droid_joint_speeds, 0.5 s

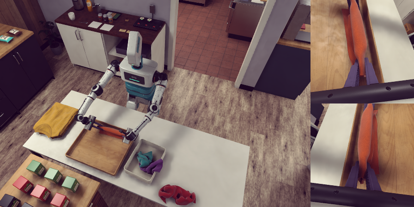R joints 77 10 -71 13 104 -101 -82, 558 -157 36, -34 51 -79, 92 1 -39, 18. L joints 72 9 -64 27 99 -96 -66, 552 69 36, -33 -53 -78, -92 -1 40, 16. Torso joints 334. Base. Camera 1387 727 1721, -59 -25 -77, -38 92 -1

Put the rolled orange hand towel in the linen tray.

[-0.06, 0.23, 0.04, 0.47, 0.02, 0.06, 0.23, 0.62, 0.01, 0.03, 0.01, 0.06, 0.00, -0.01, 0.05, 0.62, 0.000, 0.000, 0.000, 0.000]
